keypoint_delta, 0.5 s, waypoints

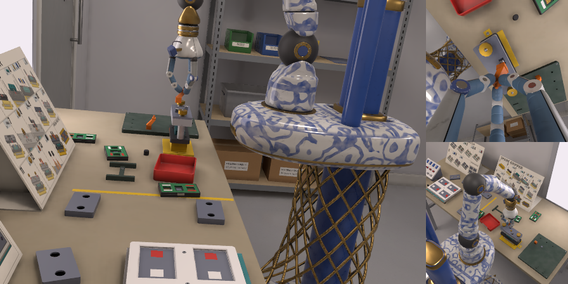R -55 249 1338, 3 100 3, -61 -1 80, 9, tips 0 -12 147, 10 6 146, -13 8 147. Base. Camera 426, 3 29 96, 99 -12 0

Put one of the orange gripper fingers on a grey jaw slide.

R497519497499499511510499496t499507497i498499499m507493496
